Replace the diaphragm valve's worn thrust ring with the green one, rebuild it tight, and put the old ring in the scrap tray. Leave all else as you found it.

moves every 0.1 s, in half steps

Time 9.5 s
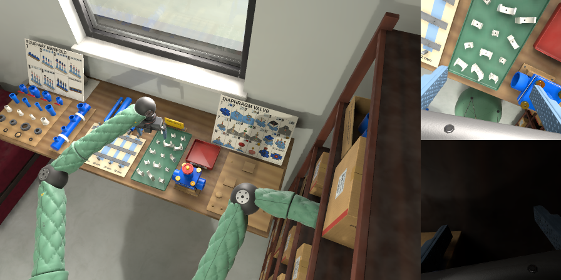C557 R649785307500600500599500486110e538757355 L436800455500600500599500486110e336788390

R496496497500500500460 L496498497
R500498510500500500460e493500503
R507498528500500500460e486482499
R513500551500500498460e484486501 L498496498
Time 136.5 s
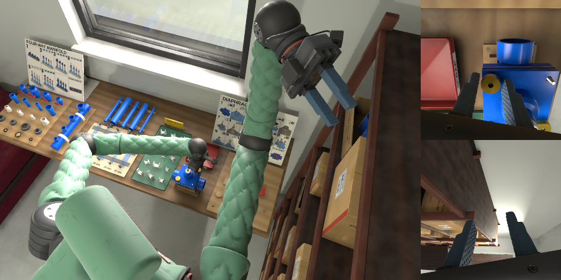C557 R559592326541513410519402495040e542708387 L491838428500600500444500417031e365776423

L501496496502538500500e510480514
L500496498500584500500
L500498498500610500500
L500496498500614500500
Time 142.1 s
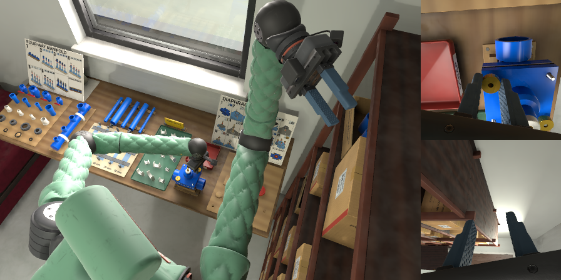C557 R559592326541513410519402495040e542708387 L491837428500600500443500418023e365774424

L500492498
L500494498
hold
L501496496
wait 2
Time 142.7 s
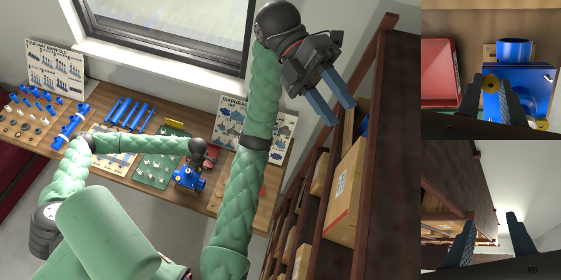C557 R559592326541513410519402495040e542708387 L491837427500600500444500417023e365774424

L500472498
L505452495502504502500
L519454485502522502500
L536474472500544500500e543484519
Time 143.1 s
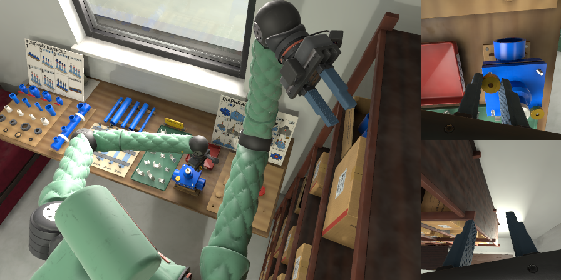C557 R558592326541513410519402495040e542708387 L493830426500600500435500424023e367772426

L559498460500574500500e563486520
L575520447500600500500e584492520
L583534441500612500500e595496516
L583540441500616500500e597496513
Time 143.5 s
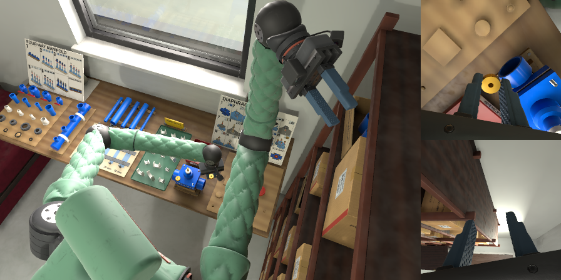C557 R559592326541513410519402495040e542708387 L509835415500600500401500487023e382769430

L582542443500616500500e598494509
L580540442500614500500e601494505
L581540440500616500500e604492502
L583542439500618498500e609492497
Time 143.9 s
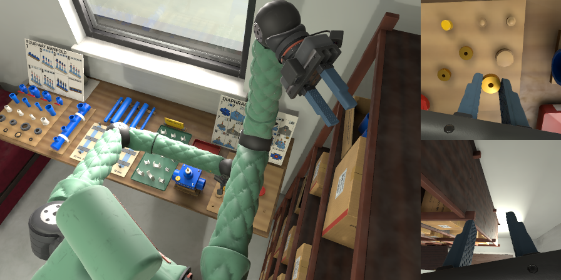C557 R559592326541513410519402495040e542708387 L526845403499600500425499566023e404767431

L582540443498614498500
L582540443500614500500
L573540449500602500500
L559540456500586500500
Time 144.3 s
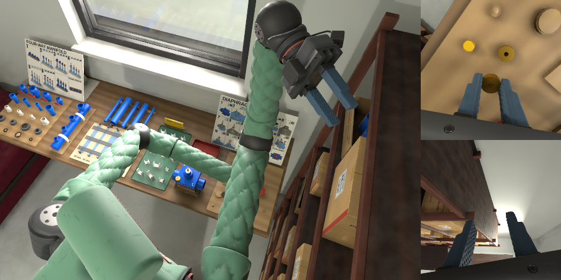C557 R559593326541513410519402495040e542708387 L543854392499600500495500600023e425765429

L536546472500554498500
L515548487500526498500
L501534496
L498514498500502500500
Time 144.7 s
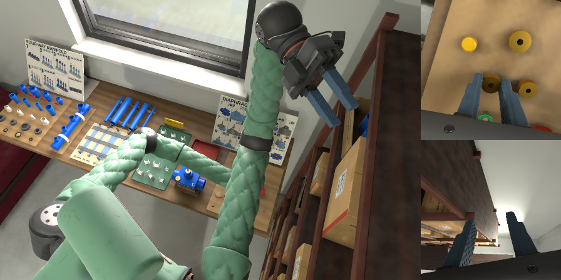C557 R559593326541513410519402495040e542708387 L546863389500600500513500599023e432768425

hold
hold
hold
L500498498500500500515
L500498498500500500508
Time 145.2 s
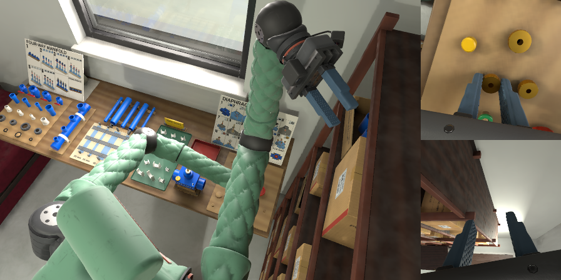C557 R559593326541513410519402495040e542708387 L546863389500600500514500599029e433768425

hold
L498498500
hold
hold
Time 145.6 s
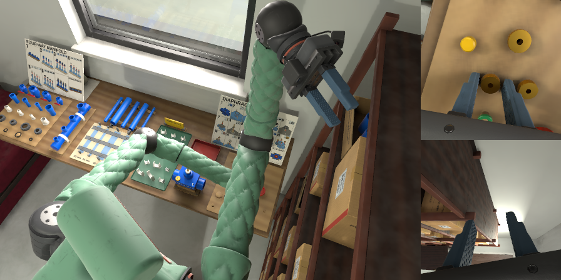C557 R559593326541513410519402495040e542708387 L547863389500600500514500599031e433768425

L498492498
L496472497
L492452498500506500500
L475448505500524500500
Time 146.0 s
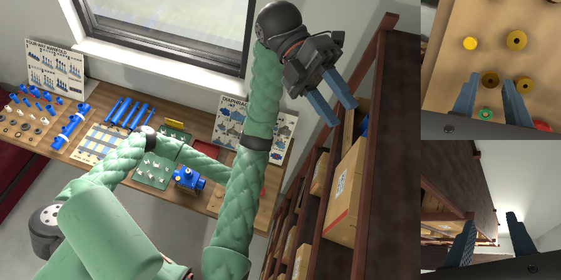C557 R559593326541513410519402495040e542708387 L546858389500600500515500599031e432766427

L449456511500548500500
L417454517500576500500
L392448520500600500500e420422548
L381446524500610500500e410412546
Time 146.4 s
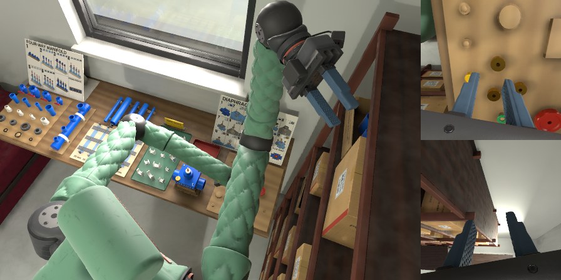C557 R559593326541513410519402495040e542708387 L530849393500600501562499578031e419753435

L375444527500616502500e405408541
L377446523500616502500e402410532
L382446522498612502500
L386446523499608504500
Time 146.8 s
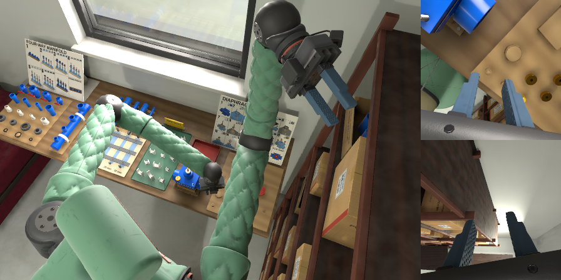C557 R559592326541513410519402495040e542708387 L504837399501600500600499506031e397733443

L388450521500606502500
L388458523500606502500e404424502
L388472523500604502500e405428496
L397484535500602502500
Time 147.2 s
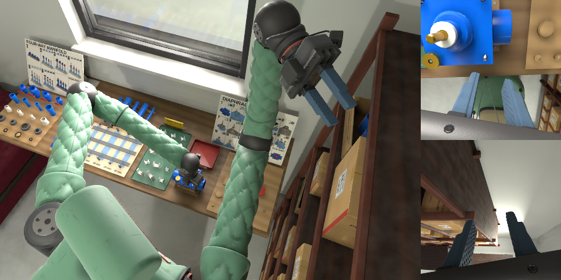C557 R558592326541513410519402495040e542708387 L484830403501600500582499442031e376717443

L411492552500596502500
L435504553502578502500
L461516541502554502500
L481534525500530502500
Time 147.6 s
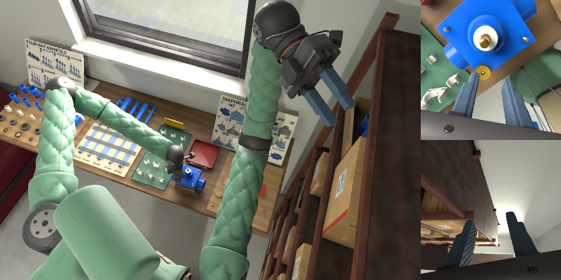C557 R558592326541513410519402495040e543708387 L466830414501600500528500404031e363709441

L494550509500512502500e518526503
L498544500e524526505
L500520498
L499506496
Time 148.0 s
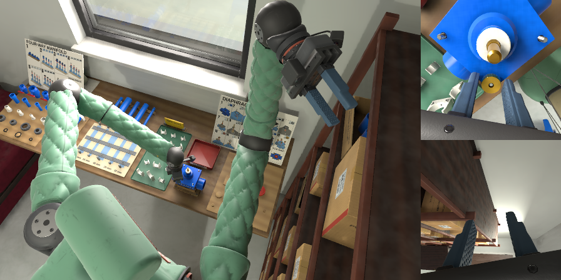C557 R559593327541513410519402495040e543708387 L465839416500600500522500403031e364713441

hold
hold
hold
hold
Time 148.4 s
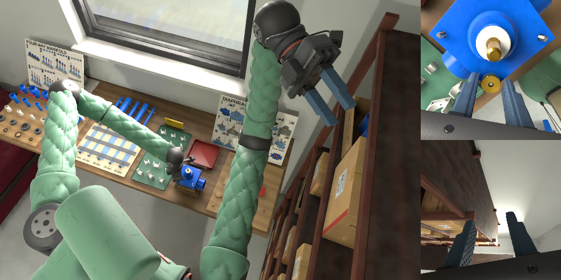C557 R558592326541513410519402495040e542708387 L465839416500600500523500403031e364713441

hold
hold
L500498498
hold
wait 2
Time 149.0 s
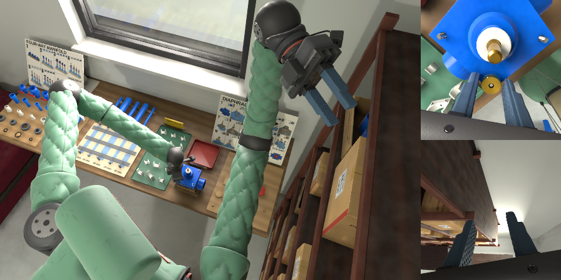C557 R559592326541513410519402495040e542708387 L465839416500600500523500403031e364713441

L503498496500500500484
hold
hold
L500496498
hold
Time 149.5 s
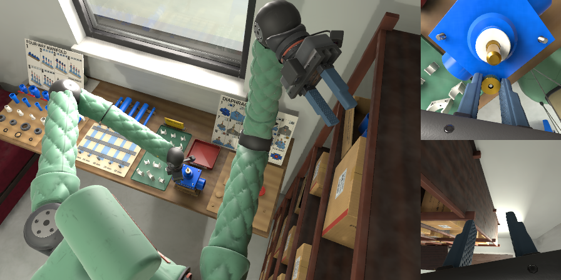C557 R559592326541513410519402495040e542708387 L465839416500600500523500403024e365713441

L500496498500470500500
L500496498502424500500
L498496498502394500500e479540492
L500496498500384500500
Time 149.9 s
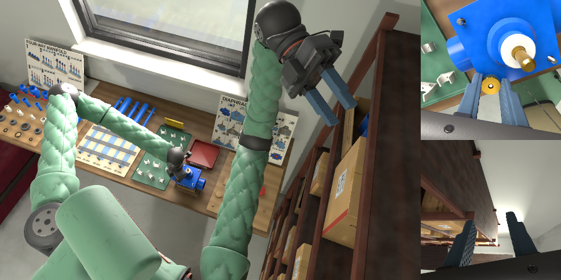C557 R559592326541513410519402495040e542708387 L465839416500600500563500423024e361718440

L501496496500384500500e483540491
L501498496502384500500
L501496496500384500500e483536491
L501496496500384498500
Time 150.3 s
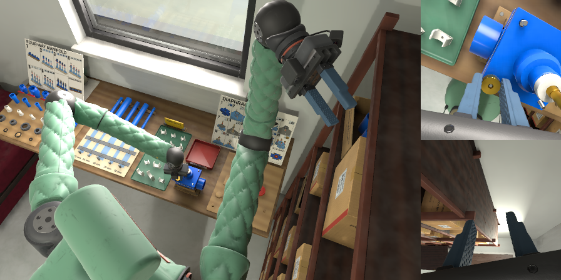C557 R559592326541513410519402495040e543708387 L465839416500600500600500497024e356726438

L503496496500384500500
L503496496500384500500e488538489
L501498496500384498500
L500498498502386498500e488532489
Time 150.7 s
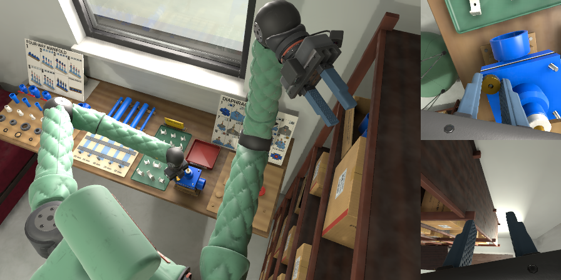C557 R559592326541513410519402495040e543708387 L465839416500600500568500574024e352733435

L500496498500384500500
L502496498500386500500
L501498496502384500500e490536488
L501498496502386500500
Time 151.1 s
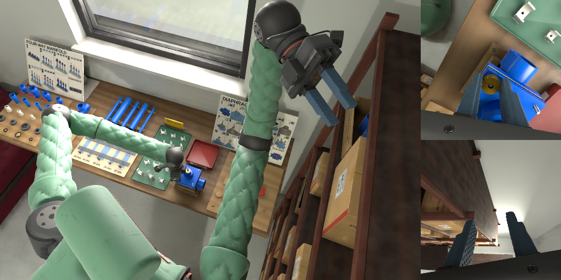C557 R559592326541513410519402495040e543708387 L465839416500600500489500599024e348740432

L503496496500384500500
L502496498500382500500e492536486
L500498498500382500500
L500498498502386500500e494528489
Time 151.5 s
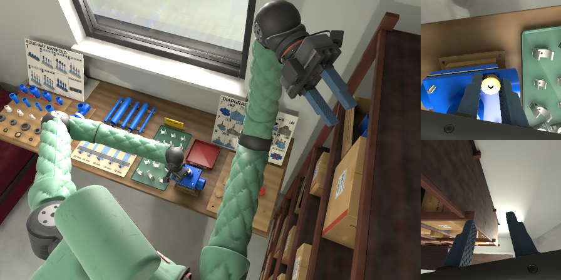C557 R559592326541513410519402495040e543708387 L465839416500600500417500556024e346748429

L500498498502386500500
L502498498500384500500
L500498498500384500500e495534485
L501498496502384500500
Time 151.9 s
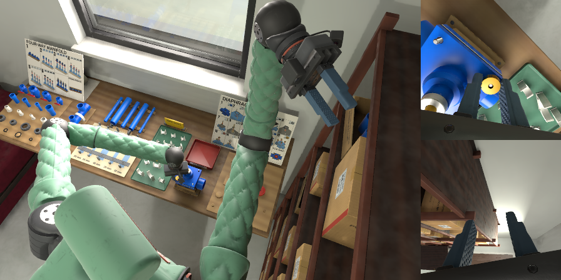C557 R559592326541513410519402495040e543708387 L465839416500600500403500475024e343754426

L501496496502386500500
L501496496500406500500e498528487
L501498496500450500500
L501498496500486500500
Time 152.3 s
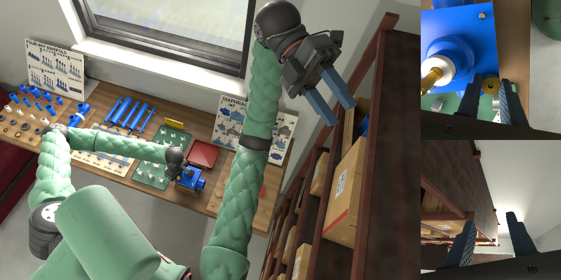C557 R559592326541513410519402495040e543708387 L465839416500600500437500423024e342759423

hold
hold
L500498498500500500514
L500498498500500500507
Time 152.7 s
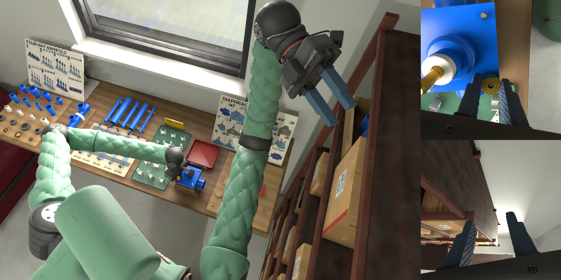C557 R559592326541513410519402495040e543708387 L465839416500600500438500422024e342759423

hold
hold
L503496496500522500500
L503496496500566500500
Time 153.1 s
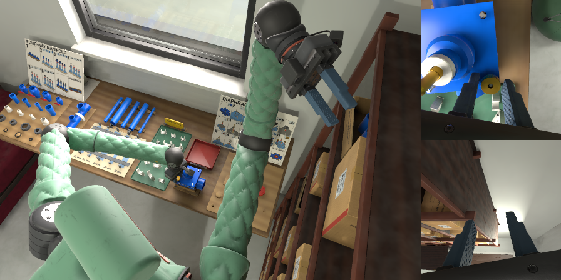C557 R559592326541513410519402495040e543708387 L465839416500600500433500426031e342759423

L500496498500602500500e513470519
L500496498500616500500
L500496498500616500500
L501498496500614500500e515468519
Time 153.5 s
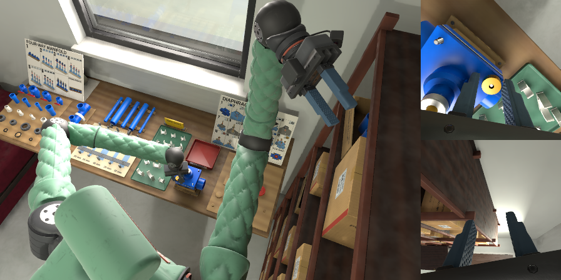C557 R559592326541513410519402495040e543708387 L465839416500600500400500496031e344753426

L501496496500614500500
L500496498500616500500
L500498498500614500500e517468518
L500496498500616500500
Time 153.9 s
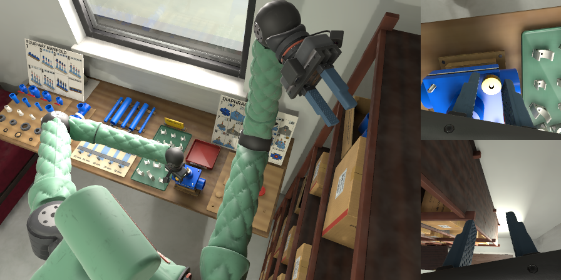C557 R559592326541513410519402495040e543708387 L465839416500600500431500572031e346746430

L500496498500616500500
L501496496500618500500e519468516
L501496496500614500500
L503496496500616500500
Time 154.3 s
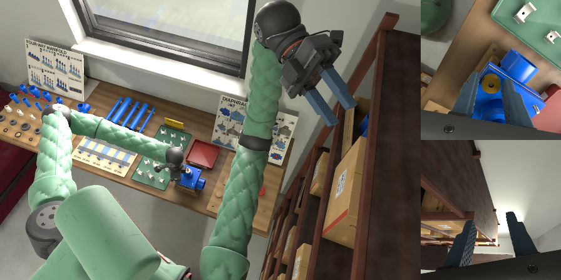C557 R559592326541513410519402495040e543708387 L465839416500600500508500600031e349738433

L501498496500616500500e520470514
L500496498500616500500
L500496498500616500500e526464515
L500498498500614500500
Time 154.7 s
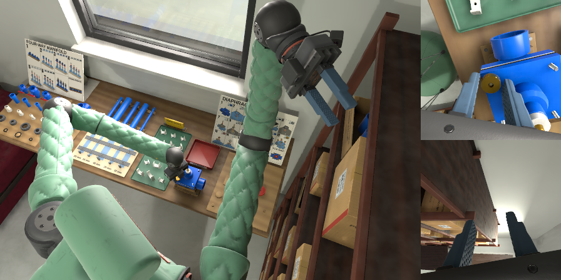C557 R559592326541513410519402495040e543708387 L465839416500600500574500567031e353731436

L500496498500616500500
L501496496500616502500e530470514
L503496496502614500500
L500498498500614500500e528462514
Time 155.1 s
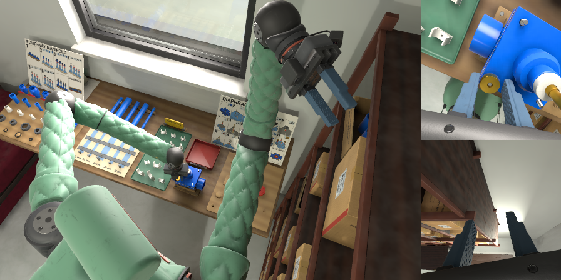C557 R559592326541513410519402495040e542708387 L465839416500600500598500478031e357724438

L498498498500616500500
L500496498502614502500
L501498496502616502500e538462513
L501496496500602500484
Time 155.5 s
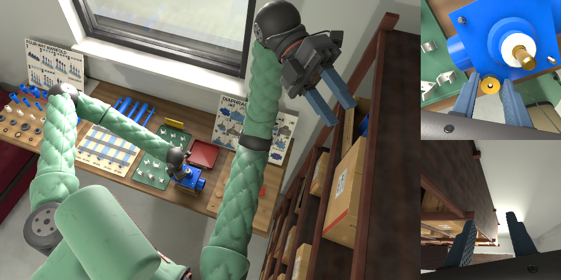C557 R559592326541513410519402495040e543708387 L465839416500600501547500412031e363716441

L500496498500558500500
L500496498500520502500
hold
L501498496500486500500
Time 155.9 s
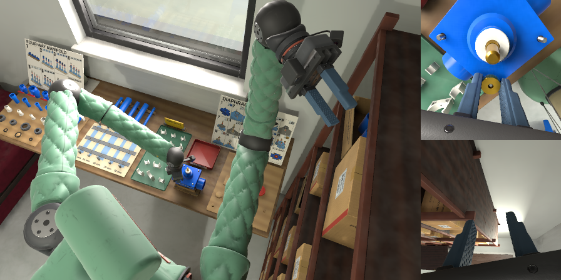C557 R559592326541513410519402495040e542708387 L465839416500600500522500403024e365713441

L501498496500442500500
L501498496500404500500
L500498498500388500500e479540492
L501498496500384500500
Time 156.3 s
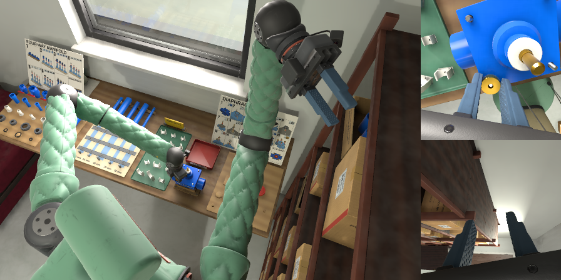C557 R559592326541513410519402495040e542708387 L465839416500600500572500431024e360719440

L501498496500382500500
L501498496500382500500e482540490
L501498496500386500500
L503498496500386500500e487534491
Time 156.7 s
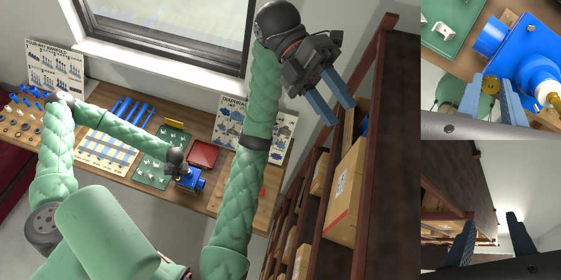C557 R559592326541513410519402495040e543708387 L465839416500600500599500510024e355727437

L503498496500384500500
L503498496500384500500
L501498496500384500500e488540488
L500498498500384500500
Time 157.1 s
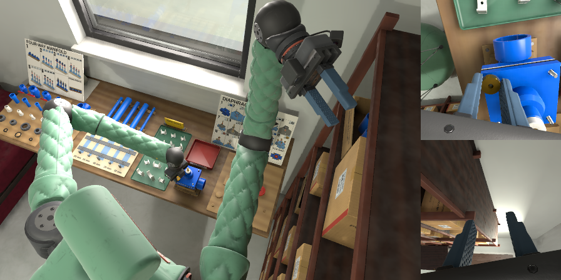C557 R559592326541513410519402495040e543708387 L465839416500600500567500575024e351734435

L500498498500382500500e488536488
L502498498500384500500
L503498496500386500500e494534489
L503498496502384500500
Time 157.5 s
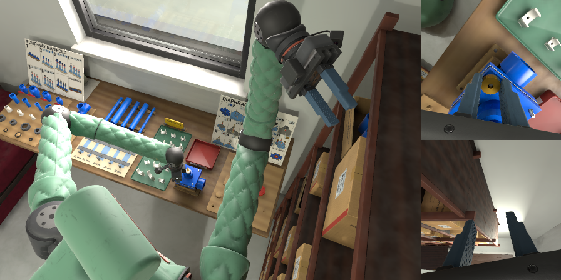C557 R559592326541513410519402495040e543708387 L465839416500600500477500597024e348741432

L502498498500384500500e490532488
L500498498500382500500
L500498498502382500500
L500498498502384500500e494534487
